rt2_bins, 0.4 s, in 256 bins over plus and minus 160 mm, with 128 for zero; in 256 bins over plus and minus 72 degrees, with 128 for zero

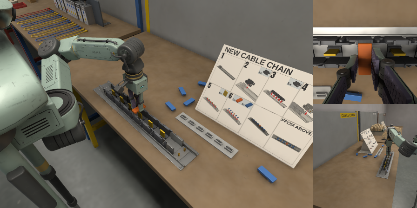R 515 10 86, 0 0 -100, 0 100 0, 21. Base. Camera 185 -506 643, 47 57 -67, 75 -66 -4

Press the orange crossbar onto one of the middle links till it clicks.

0 128 128 113 128 128 128 255 128 128 128
